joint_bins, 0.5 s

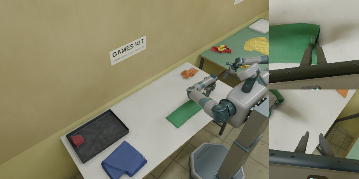R joints 35 94 -48 133 69 -63 15, 448 -482 170, 35 1 -94, 48 -86 17, 38. L joints 65 -18 -93 73 66 -95 92, 452 -232 17, 0 12 -99, 0 -99 -12, 15. Torso joints 755. Base. Camera -313 1221 1625, 59 -40 -70, -61 -79 -6

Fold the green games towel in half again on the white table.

128 128 128 128 128 128 128 75 131 129 131 133 131 124 130 23 128 128 128 128
